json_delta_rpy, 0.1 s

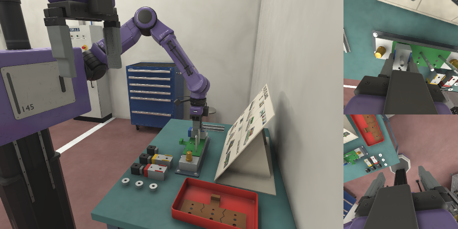R 478 -105 424, 0 0 -100, 0 -100 0, 94. L 478 415 78, 0 0 -100, 18 -98 0, 38. Base. Camera 773 -366 468, -44 82 -35, 88 47 -2

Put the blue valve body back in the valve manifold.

{"left": {"position": {"x": 0.0, "y": -0.2, "z": -1.6}, "grip": 0.34}}
